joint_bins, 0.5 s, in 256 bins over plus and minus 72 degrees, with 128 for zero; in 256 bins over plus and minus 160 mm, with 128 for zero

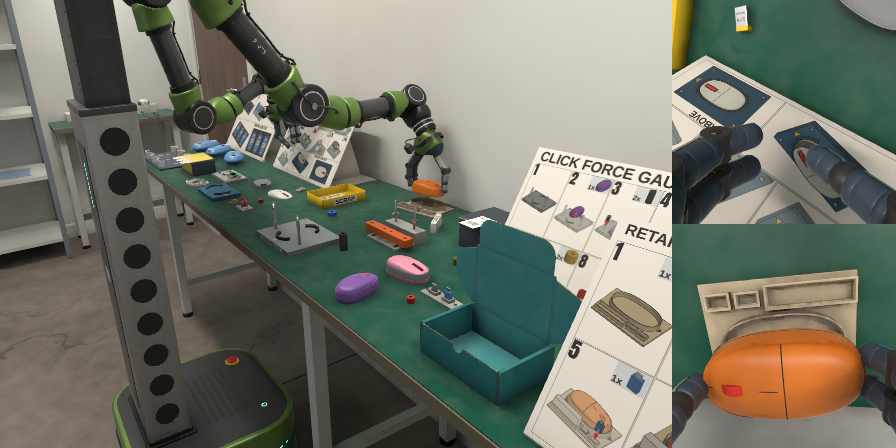R joints -3 31 60 140 86 84, 663 -262 70, 0 0 -100, -16 99 0, 95, tips 0 -57 146, 12 55 147, -12 55 147. L joints 14 9 104 -12 -112 -94, 508 282 131, 13 -46 -88, -23 85 -48, 28, tips 0 23 145, 12 -22 146, -12 -22 146. Torso joints 687. Base. Camera -295 -1385 505, 47 81 -35, 85 -52 -5

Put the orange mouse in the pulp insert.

128 130 116 127 119 134 163 128 128 128 128 128 128 128 128 128 128 128 128 128 128 128 56 128 128 128 128 128 128 128 128 128 128 128 128 128
